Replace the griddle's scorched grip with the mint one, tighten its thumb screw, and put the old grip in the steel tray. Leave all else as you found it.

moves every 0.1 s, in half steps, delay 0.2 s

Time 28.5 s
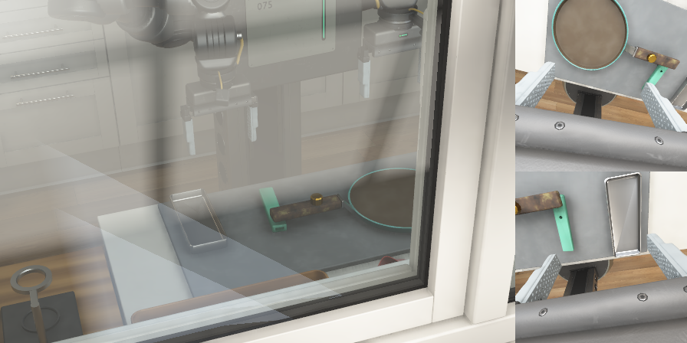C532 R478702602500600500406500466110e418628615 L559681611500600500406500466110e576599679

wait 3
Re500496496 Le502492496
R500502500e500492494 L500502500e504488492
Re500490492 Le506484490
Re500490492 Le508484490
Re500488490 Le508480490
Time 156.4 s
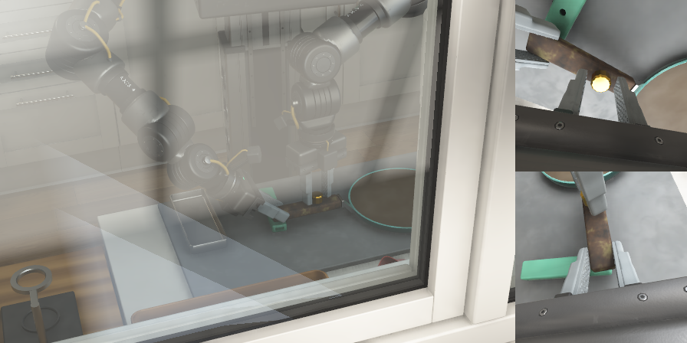C532 R505737596574564521528500404029e414654617 L522733601501600500587499549036e568635630

L500500500500556500500
L502500502500532500500
hold
hold
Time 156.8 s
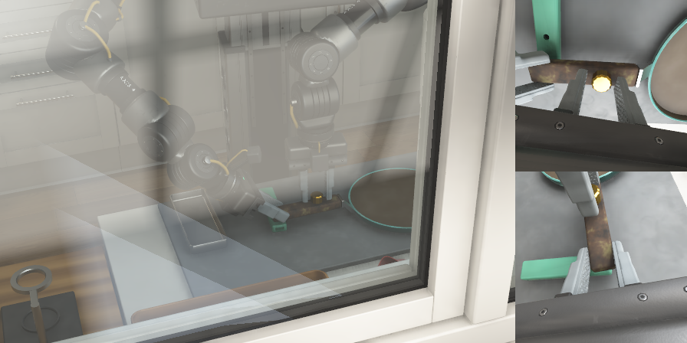C532 R505737596574564521528500404029e414654617 L522733601501600500600499507036e566632629

hold
hold
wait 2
L498500500500500500497
hold
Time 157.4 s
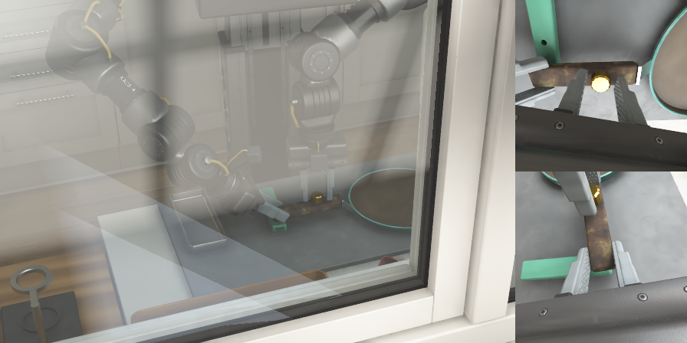C532 R505737596574564521528500404029e414654617 L522733601501600500600499502036e566632629

L500500500500500500497
hold
L500500500500500500497
hold
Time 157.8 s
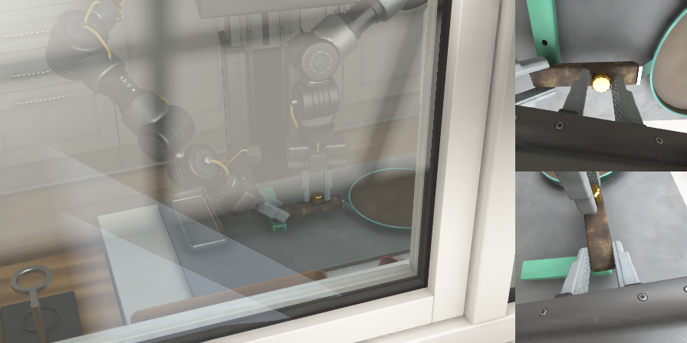C532 R505737596574564521528500404029e414654617 L522733601501600500600499502030e566632629

L500500500500500500497
hold
L500498500500500500497
hold
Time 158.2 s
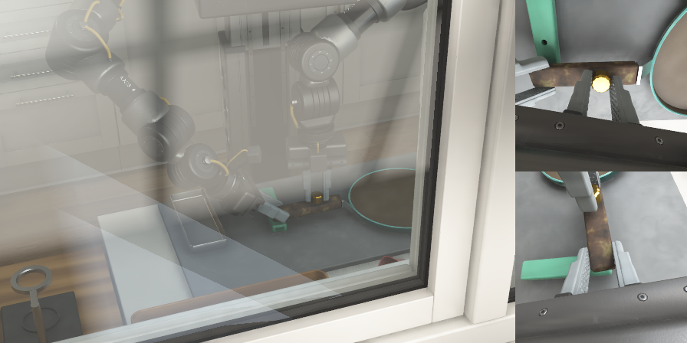C532 R505737596574564521528500404029e414654617 L522733601501600500600499502023e566632629

L500498500500500500497
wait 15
L500498500500496500500
L500498500500484500500
L500498500500472500500
L500498502500468500500
L500498502500466500500
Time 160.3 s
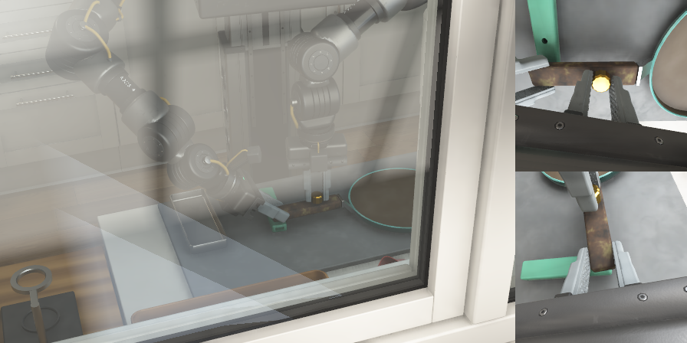C532 R505737596574564521528500404029e414654617 L522733601501600500600499507023e566632629

L500498502500466500500
L500498500500466500500
L500498500500468500500
L500498500500468500500
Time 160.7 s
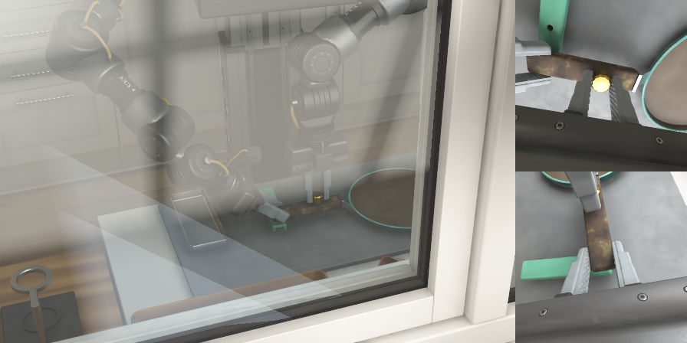C532 R505737596574564521528500404029e414654617 L522733601501600500596499530023e567634629

L500498500500468500500
L500498500500466500500
L500498500500466500500
L500498502500466500500
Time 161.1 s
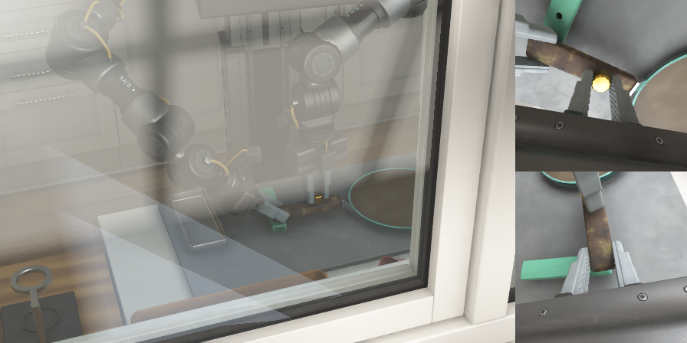C532 R505737596574564521528500404029e414654617 L522733601501600500586499550023e568636630

L500498502498468500500
L500498502500468500500
L500498502500468500500
L500498500500468500500
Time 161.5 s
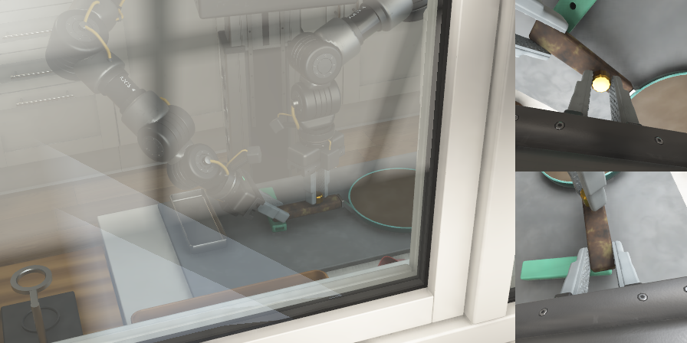C532 R505737596574564521528500404029e414654617 L522733601501600500572499569023e569638630

L500498500500466500500
L500498500500472498500
L500498500500484500500
hold
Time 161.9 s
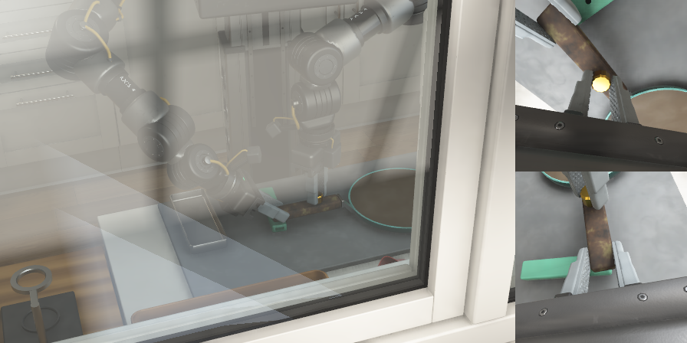C532 R505737596574564521528500404029e414654617 L522733601501600500554499584023e569640630

hold
L500498500500498500500
L500498500500476500500
L500498500500446498500
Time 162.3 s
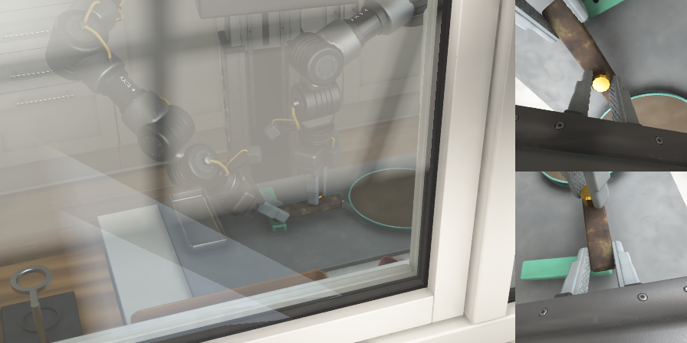C532 R505737596574564521528500404029e414654617 L522733601501600500548499588023e569640630

L500498500498426498500
L500500502498420500500
L502502502500420500500
L502500500500420500500
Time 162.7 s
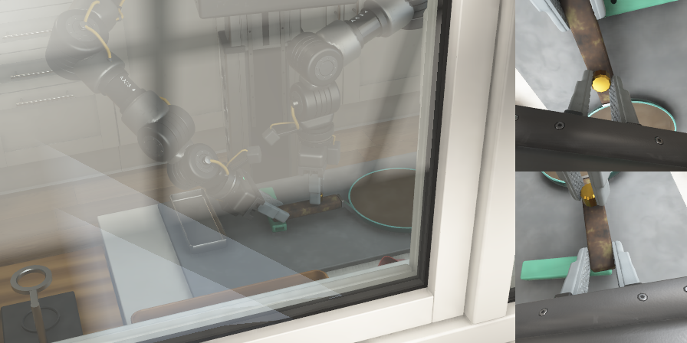C532 R505737596574564521528500404029e414654617 L522733601502600500519500598023e569643630

L500500500500422500500
L500498500498422500500
L500500502500420500500
L500500502500420500500
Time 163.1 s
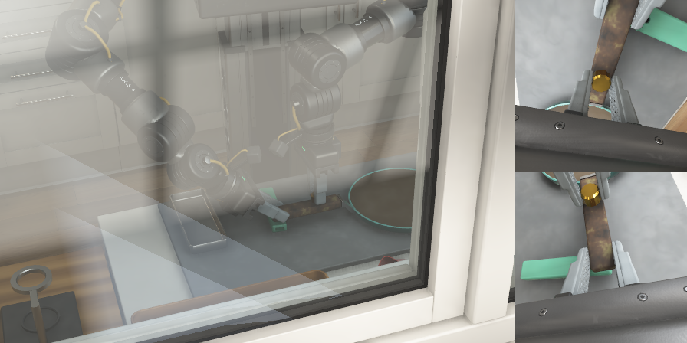C532 R505737596574564521528500404029e414654617 L522733601501600500464500593023e570647631

L500500500500420500500
L500500500500420498500
L500498500500422498500
L500498500498422500500
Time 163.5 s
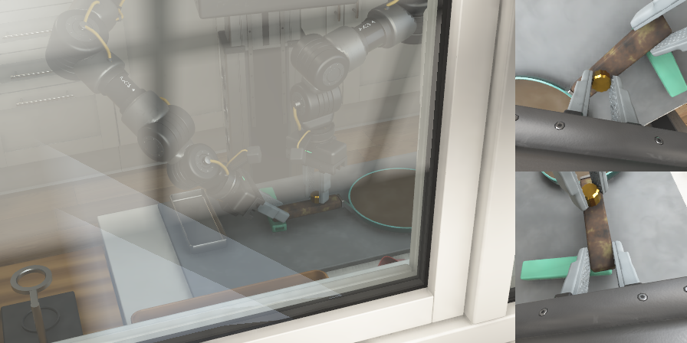C532 R505737596574564521528500404029e414654617 L522733601501600501420500560023e570650632

L500500500498422500500
L502500502500446500500
L500500502500476500500
hold
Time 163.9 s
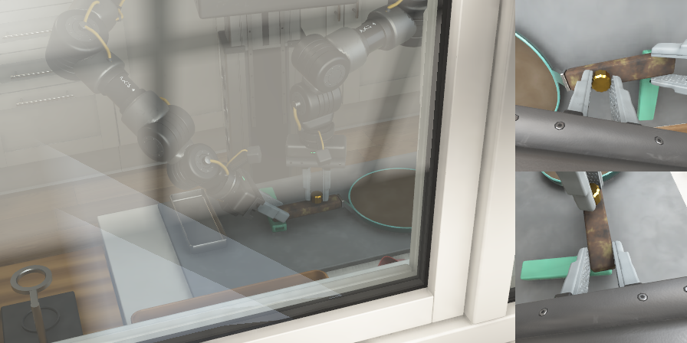C532 R505737596574564521528500404029e414654617 L522733601501600500400501508023e570651632

hold
L500500500500500500500
hold
L500498502
Le502490498
L502496500
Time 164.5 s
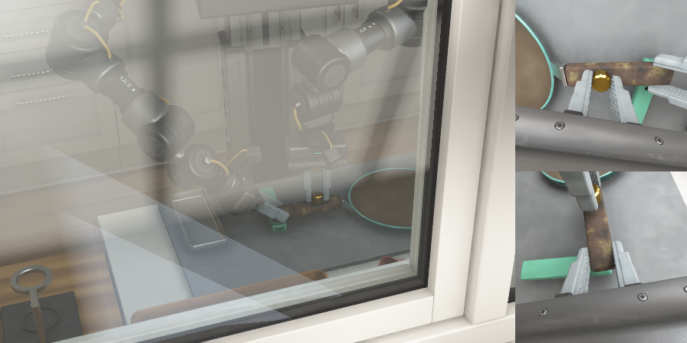C532 R505737596574564521528500404029e414654617 L522733601501600500400501497023e570651632

hold
Le500490498
L500498500
L500496500
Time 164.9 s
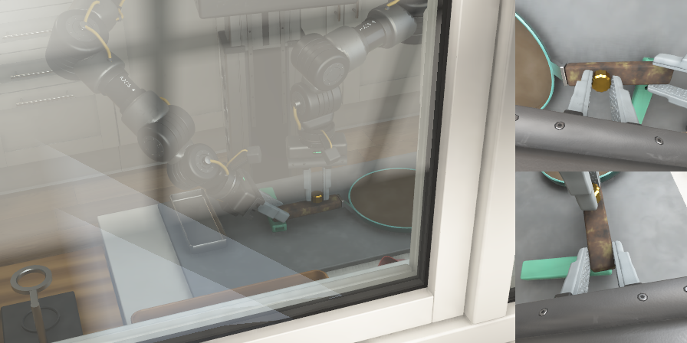C532 R505737596574564521528500404029e414654617 L522733601501600500400501497023e570650632

Le500490498
L500496500
hold
L500496500e500490498
